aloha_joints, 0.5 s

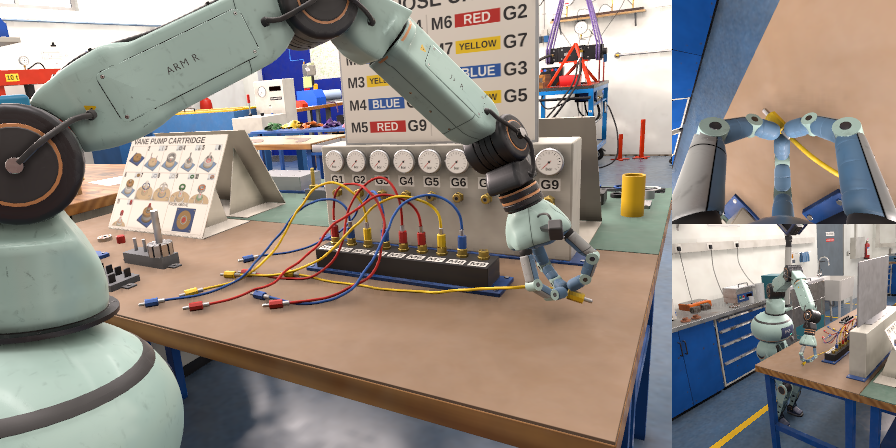R joints 32 54 73 -27 35 -105, 506 -437 837, 3 -41 -91, -7 91 -41, 7, tips 0 -14 129, 10 3 132, -10 3 132. Torso joints 280. Base. Camera -315 -592 1179, 80 55 -25, 55 -83 -9
[0.567, 0.944, 1.274, -0.479, 0.614, -1.828, 0.05, 0.000, -0.014, 0.129, 0.010, 0.003, 0.132, -0.010, 0.003, 0.132, 0.280, 0.000, 0.000, 0.000]

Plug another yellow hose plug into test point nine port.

[0.572, 0.909, 1.281, -0.447, 0.637, -1.861, 0.00, 0.000, -0.013, 0.129, 0.002, 0.001, 0.126, -0.001, 0.000, 0.126, 0.280, 0.000, 0.000, 0.000]
